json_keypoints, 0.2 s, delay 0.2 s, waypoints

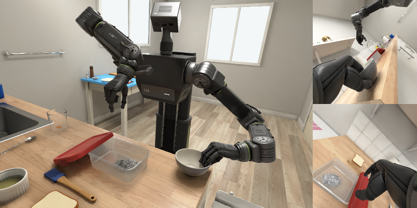R 452 27 194, 8 0 -100, 100 0 8, 27, tips 12 12 104, 12 67 105, 6 37 62, -8 34 55, -18 32 50. L 358 324 33, 38 -57 -73, -33 65 -68, 4, tips 13 -26 105, 17 -44 106, 3 -40 102, -10 -39 101, -23 -46 91. Camera 908 433 421, -83 -46 -33, -50 87 4
{"right": {"points": [442.6, 27.0, 314.0, 428.2, 27.3, 192.6, 475.3, 27.5, 196.1], "thumb": [12.1, 12.0, 104.2], "index": [12.2, 67.0, 105.0], "middle": [5.5, 36.7, 62.3], "ring": [-7.9, 33.7, 55.0], "little": [-18.0, 32.4, 49.8]}, "left": {"points": [312.5, 392.2, 120.8, 353.7, 331.8, 24.8, 361.7, 316.2, 41.0], "thumb": [12.7, -25.8, 104.7], "index": [16.9, -44.2, 106.1], "middle": [3.1, -40.2, 101.8], "ring": [-10.1, -39.4, 100.8], "little": [-22.5, -45.8, 91.2]}}

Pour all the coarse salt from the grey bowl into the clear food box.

{"right": {"points": [440.8, 27.5, 314.0, 428.0, 27.1, 192.4, 475.0, 27.3, 196.6], "thumb": [12.2, 12.1, 104.3], "index": [12.2, 66.9, 105.0], "middle": [5.5, 37.1, 62.0], "ring": [-8.0, 33.7, 55.0], "little": [-17.9, 32.5, 49.9]}, "left": {"points": [310.2, 395.6, 120.8, 348.8, 342.0, 18.2, 363.3, 313.0, 48.4], "thumb": [12.5, -16.1, 104.2], "index": [17.1, -61.6, 104.5], "middle": [3.0, -56.2, 103.9], "ring": [-10.9, -54.9, 101.9], "little": [-23.9, -58.4, 91.2]}}
